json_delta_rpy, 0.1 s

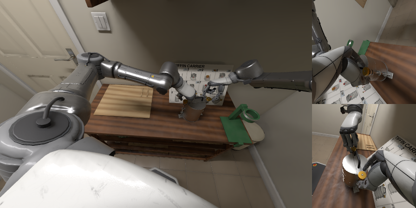R 659 -80 178, -34 2 -94, 7 100 0, 23, tips 14 24 134, 17 78 136, 7 47 80, -11 44 71. L 572 46 179, 34 -3 -94, 6 100 0, 22, tips 14 -24 134, 17 -78 135, 7 -47 80, -11 -43 71. Base. Head 25 51. Camera 126 33 659, 57 27 -78, 43 -90 0

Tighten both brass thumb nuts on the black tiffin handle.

{}
